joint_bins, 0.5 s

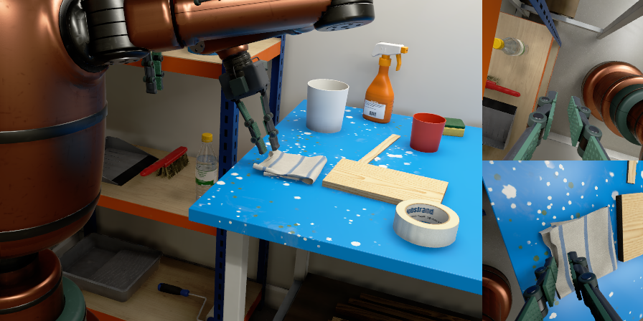R joints 81 88 -90 143 77 -95 72, 409 -409 48, -3 -43 -90, 6 -90 43, 20. L joints 123 32 -95 118 108 -62 16, 439 -97 135, 6 -4 -100, -100 -3 -5, 20. Torso joints 354. Camera -709 -777 522, 85 33 -41, 38 -92 5

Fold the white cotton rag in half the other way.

129 172 144 118 176 180 68 37 128 128 128 128 128 128 128 37 128
